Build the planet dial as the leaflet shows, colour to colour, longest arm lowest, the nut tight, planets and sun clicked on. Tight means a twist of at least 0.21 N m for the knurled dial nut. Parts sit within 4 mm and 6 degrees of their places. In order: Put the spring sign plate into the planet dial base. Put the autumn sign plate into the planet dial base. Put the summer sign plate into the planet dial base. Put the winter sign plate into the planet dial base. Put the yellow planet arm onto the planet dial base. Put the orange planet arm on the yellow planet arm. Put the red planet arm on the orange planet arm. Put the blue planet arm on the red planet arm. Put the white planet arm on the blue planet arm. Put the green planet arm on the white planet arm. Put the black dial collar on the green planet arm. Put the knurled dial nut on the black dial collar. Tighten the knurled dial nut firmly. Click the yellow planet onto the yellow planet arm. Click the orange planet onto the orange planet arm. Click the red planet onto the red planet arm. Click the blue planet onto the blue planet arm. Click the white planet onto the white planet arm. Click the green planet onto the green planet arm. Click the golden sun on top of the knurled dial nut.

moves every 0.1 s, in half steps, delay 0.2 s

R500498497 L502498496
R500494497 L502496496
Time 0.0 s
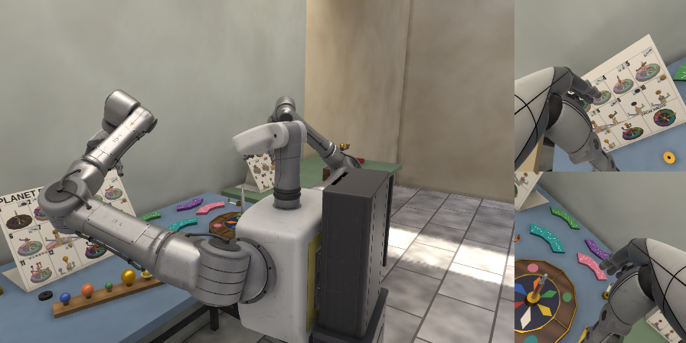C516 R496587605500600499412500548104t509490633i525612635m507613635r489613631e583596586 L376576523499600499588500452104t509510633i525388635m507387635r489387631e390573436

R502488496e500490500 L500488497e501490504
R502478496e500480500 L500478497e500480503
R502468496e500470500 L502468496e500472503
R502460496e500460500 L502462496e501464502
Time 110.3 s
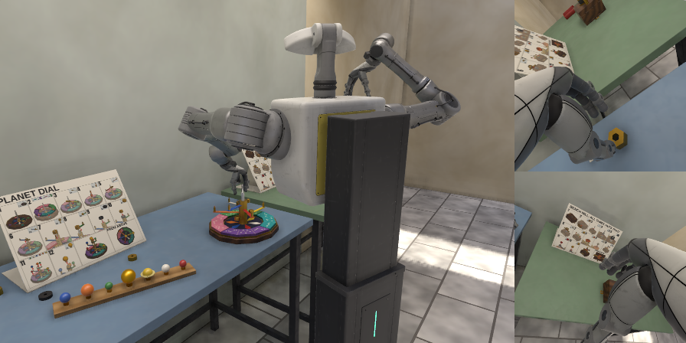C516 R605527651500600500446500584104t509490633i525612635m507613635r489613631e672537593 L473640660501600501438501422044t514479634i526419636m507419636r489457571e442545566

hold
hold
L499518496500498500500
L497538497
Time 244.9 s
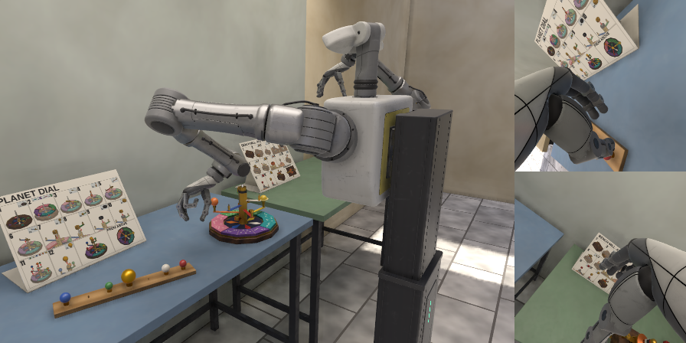C516 R580527664500600499420500560104t509490633i525612635m507613635r489613631e662537632 L438624530495592461600504498038t514476634i525422635m507422635r489457572e435528482

L484532399500494497500e491522408
L490534422500496497500
L492536447
L494528468500498500500
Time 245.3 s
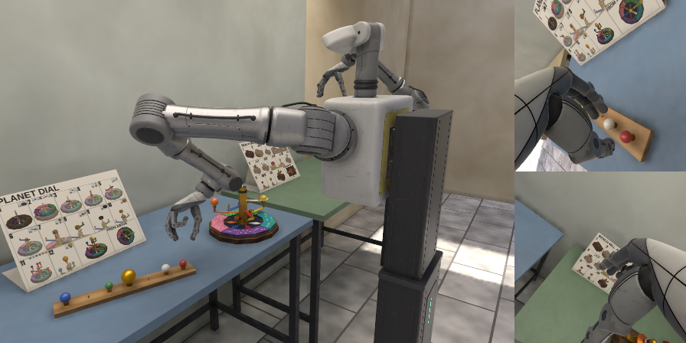C516 R580527663500600499420500560104t509490633i525612635m507613635r489613631e662537632 L434631509499592462600501502038t514476634i525422635m507422635r489457572e433531463

L497512487
hold
hold
hold
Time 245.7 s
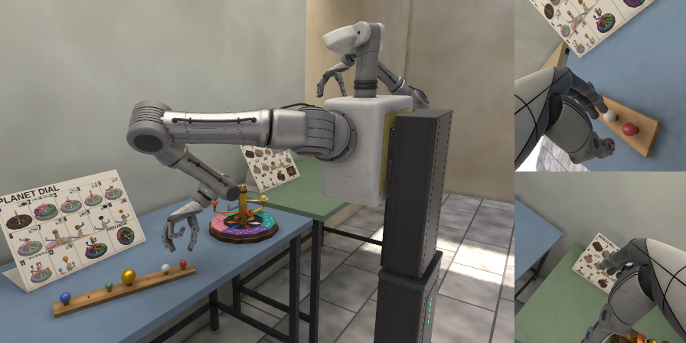C516 R580527664500600499420500560104t509490633i525612635m507613635r489613631e662537632 L434634505500592462600501503038t514476634i525422635m507422635r489457572e433533460

hold
L502500499
hold
L500500500
hold
L500500497
hold
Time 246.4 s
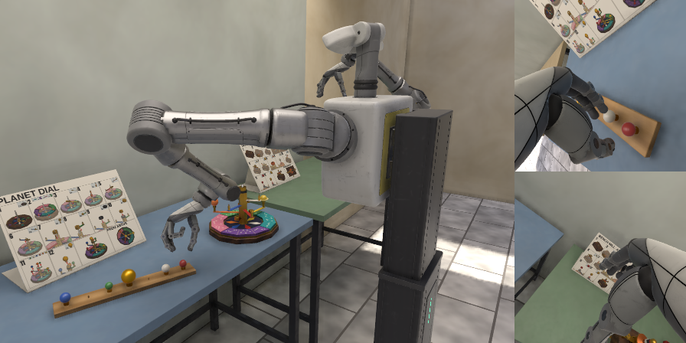C516 R580527664500600499420500560104t509490633i525612635m507613635r489613631e662537632 L434634506500592462600501503038t514476634i525422635m507422635r489457572e433534460

L500502497
L502518499
L502536499
L500546500
L499544498e500530518
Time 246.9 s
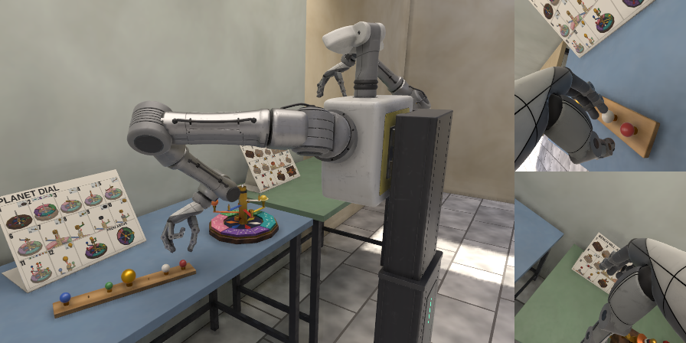C516 R580527664500600499420500560104t509490633i525612635m507613635r489613631e662537632 L434639506500592462600501503038t514476634i525422635m507422635r489457572e433537462

L500534497
L502522496i500502500m500501500
L503512497t501496501i500505500m500505500
Lt501493501i500508500m500508500
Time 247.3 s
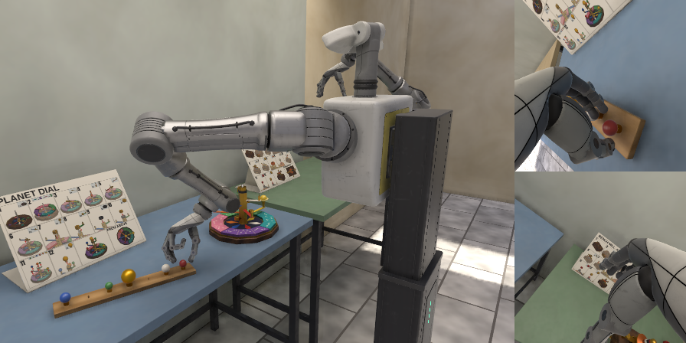C516 R580527664500600499420500560104t509490633i525612635m507613635r489613631e662537632 L434646506500592462600501503038t514476634i525422635m507422635r489457572e433542464

L500502497t502490500i500510500m500510500
L500500497t502489500i500511500m500511500
Lt500498500i500501500m500501500
Lt500495499i500501499m500501499r500500498
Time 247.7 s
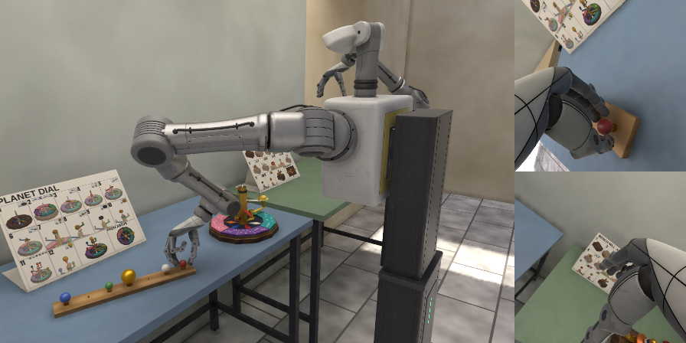C516 R580527664500600499420500560104t509490633i525612635m507613635r489613631e662537632 L434647506500592462600501503021t515468634i526431636m507431635r489457572e433543464

Lt501492497i499501498m499501498r500500497
Lt500493498i499503499r500500497
Lt500492498i499505499m500504499r500500497
L499494498t500493498r500500497
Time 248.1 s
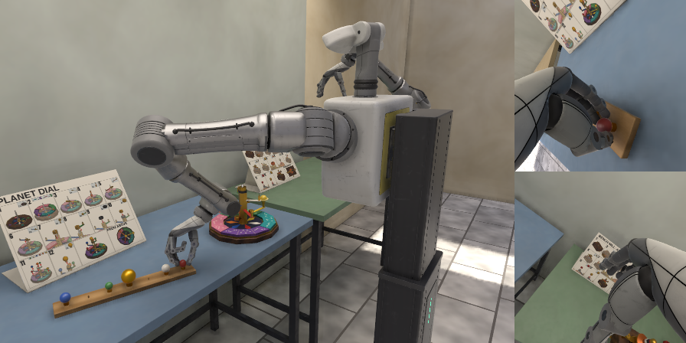C516 R580527664500600499420500560104t509490633i525612635m507613635r489613631e662537632 L434647506500592462600501503018t516466634i525432635m507432635r489457569e433543464

L499488498t500493498r500500497
L500482497t500492498r500500497
L503472500t500492498r500499497
L520454517t500492498r500499497
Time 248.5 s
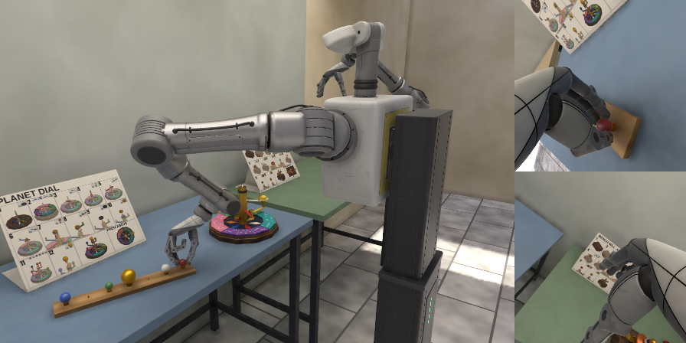C516 R580527664500600499420500560104t509490633i525612635m507613635r489613631e662537632 L434646506500592462600502503017t516466634i525433635m507433635r489456566e433541463

L538438539500502500500t500492498r500499497e501464538
L556434560500506500500t500492498
L568438576498506501500t500492498r500499498
L575448578498506501500t500492498e511484595
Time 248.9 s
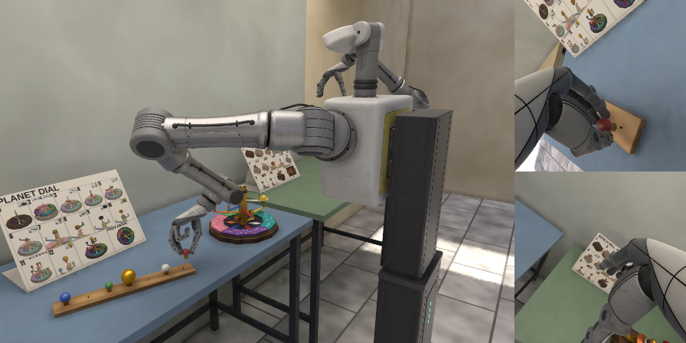C516 R580527663500600499420500560104t509490633i525612635m507613635r489613631e662537632 L439635512499593462600502502017t516466634i525433635m507433635r489455562e433535470

L575456578499508498500t500492498r499498499e519482601
L574460579499508498500t500492498e529460613
L574460579499508498500t500492498e539454616
L576462582500508500500t500492498e552444618
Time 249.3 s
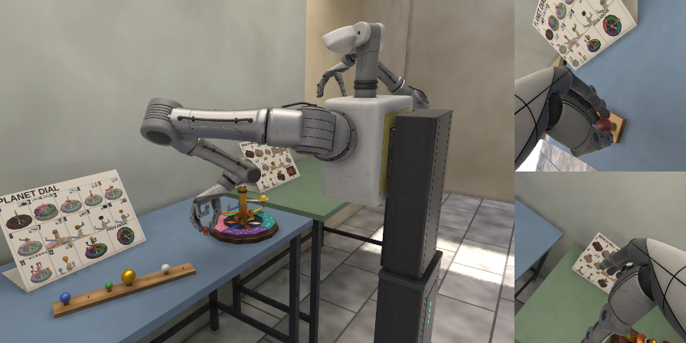C516 R580527664500600499420500560104t509490633i525612635m507613635r489613631e662537632 L456624531496592462600502495017t516466634i525433635m507433635r489453560e437530491

L578466584500506500500t500492498e554458609
L580472584502506499500t500492498e563468604
L581480581502508499500t500492498e574466602
L575490575t500492498e573480590
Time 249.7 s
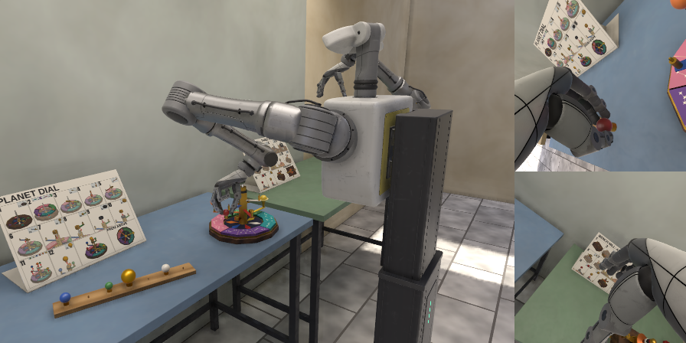C516 R580527664500600499420500560104t509490633i525612635m507613635r489613631e662537632 L471617547494592462600502491017t516466634i525433635m507433635r488453560e449521515

L566496567500506500500t500492498e560504572
L549510550t499492498
L533522533502504499500t499492498
L516522513t499492498
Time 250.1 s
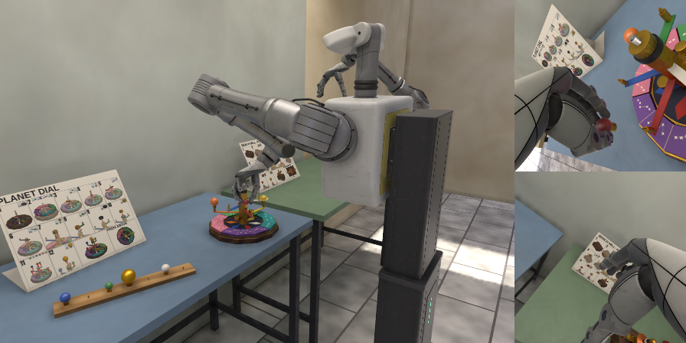C516 R580527664500600499420500560104t509490633i525612635m507613635r489613631e662536632 L486616564492592462599502486017t516466634i525433635m507433635r488453560e462520532

L504514502t499492498
L499508498t499492498
Lt499492498
L500500497t499492498
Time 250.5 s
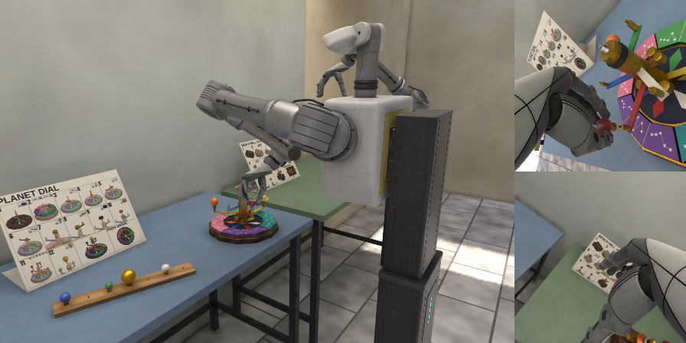C516 R580527664500600499420500560104t509490633i525612635m507613635r489613631e662536632 L489620567493592462599502485017t516466634i525433635m507433635r488453560e464523534

Lt499492498
Lt499492498
Lt499492498
Lt499492498
